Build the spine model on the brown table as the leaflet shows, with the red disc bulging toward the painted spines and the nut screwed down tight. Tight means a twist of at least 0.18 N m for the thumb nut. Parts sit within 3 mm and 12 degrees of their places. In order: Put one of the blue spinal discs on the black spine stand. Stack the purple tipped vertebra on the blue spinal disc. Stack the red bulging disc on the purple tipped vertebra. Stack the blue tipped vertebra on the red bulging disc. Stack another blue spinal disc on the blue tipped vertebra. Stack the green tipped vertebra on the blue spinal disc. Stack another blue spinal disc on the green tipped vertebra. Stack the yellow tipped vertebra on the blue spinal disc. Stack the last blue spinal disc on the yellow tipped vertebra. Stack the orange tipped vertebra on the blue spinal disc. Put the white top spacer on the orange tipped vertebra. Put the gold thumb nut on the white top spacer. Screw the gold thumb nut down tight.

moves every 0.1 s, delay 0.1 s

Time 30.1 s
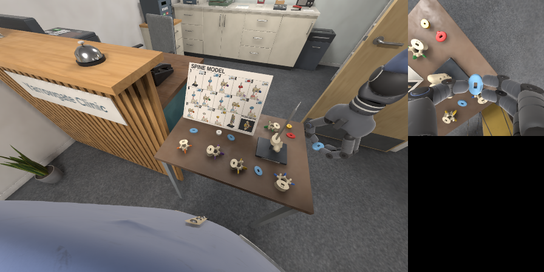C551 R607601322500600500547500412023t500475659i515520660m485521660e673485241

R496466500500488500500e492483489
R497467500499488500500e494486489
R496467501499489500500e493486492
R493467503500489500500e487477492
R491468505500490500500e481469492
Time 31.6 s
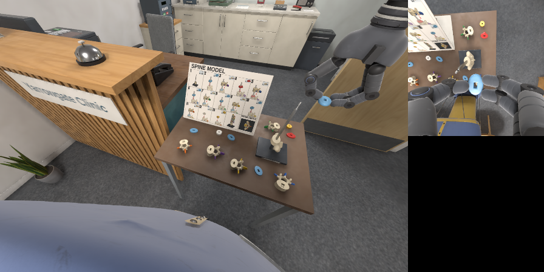C551 R588563336498600501590502457023t500475659i515520660m485521660e651458246

R483508513502495503500e503509513
R487507509502497503500e504508509
R490505506501498502500
R494502503
hold
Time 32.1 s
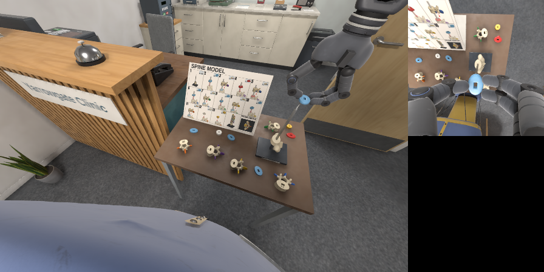C551 R581567342494600502593507464023t500475659i515520660m485521660e651460252

R499499499501500500500
hold
hold
R499499500
R500500501
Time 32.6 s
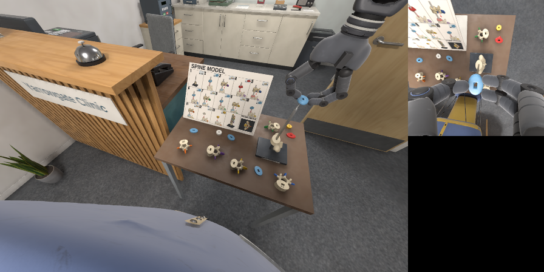C551 R581567342493600503593507464023t500475659i515520660m485521660e651460251

R500501501
R499501500
R499501499
R499502499
R498502499
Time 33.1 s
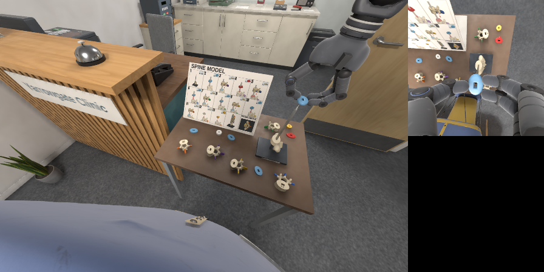C551 R581568342493600503593507464023t500475659i515520660m485521660e652461252

R498502500
R499499500
hold
hold
R498498499
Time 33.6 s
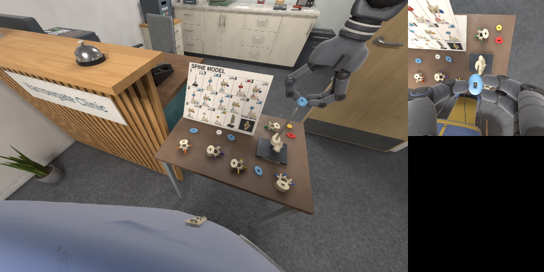C551 R581569342493600503593507464023t500475659i515520660m485521660e652461252

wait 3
R498499500
hold
R498501499
R498502499
R498502500
